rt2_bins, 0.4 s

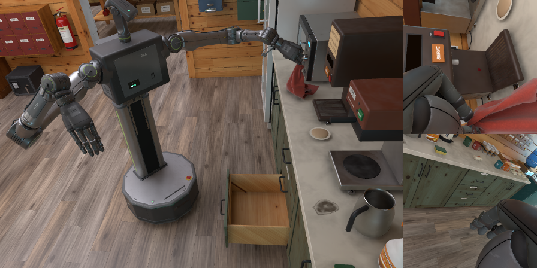R 567 -450 1247, 0 0 -100, 100 0 0, 114, tips 18 -13 147, 25 124 148, 5 125 149, -15 125 145, -33 123 122. L 623 772 1126, 15 70 -69, -98 21 0, 0, tips 15 -44 149, 20 -61 149, 7 -53 75, -12 -51 66, -26 -50 61. Camera 1554 -623 1947, -64 44 -63, 63 77 -10

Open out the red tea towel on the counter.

0 128 128 128 128 128 128 0 128 128 128 128 128 128 128 128 128 128 128 128 128 128 128 115 127 176 128 128 128 255 128 128 128 128 128 128 128 128 128 128 128 128 128 128 128
